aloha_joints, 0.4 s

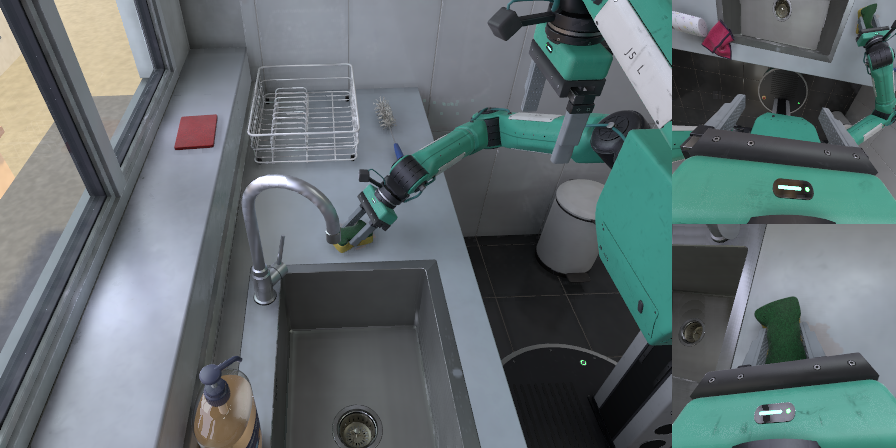R joints 43 56 -50 113 -136 60 -146, 652 -278 822, 67 20 -72, 29 -96 0, 46. L joints 141 21 -86 81 137 -115 74, 420 62 1346, 0 0 -100, 0 -100 0, 110. Torso joints 530. Camera 702 608 1708, -1 -72 -69, -100 3 -2
[2.455, 0.363, -1.498, 1.420, 2.397, -2.010, 1.286, 1.00, 0.759, 0.973, -0.865, 1.966, -2.374, 1.051, -2.554, 0.42, 0.530]

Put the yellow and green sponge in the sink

[2.455, 0.361, -1.498, 1.418, 2.398, -2.011, 1.285, 1.00, 0.743, 1.076, -0.846, 1.898, -2.250, 0.940, -2.672, 0.41, 0.529]
